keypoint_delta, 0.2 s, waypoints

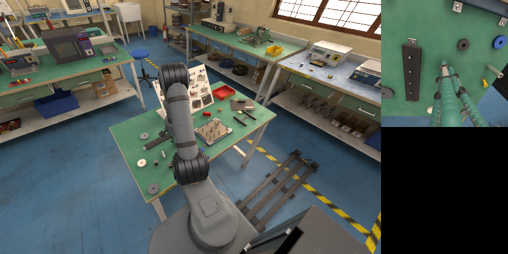R -85 746 574, 0 100 0, 100 0 1, 16. Base. Camera 761, 0 72 69, 100 0 0

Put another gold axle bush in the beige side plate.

R513479508508499500494499499 B500500500
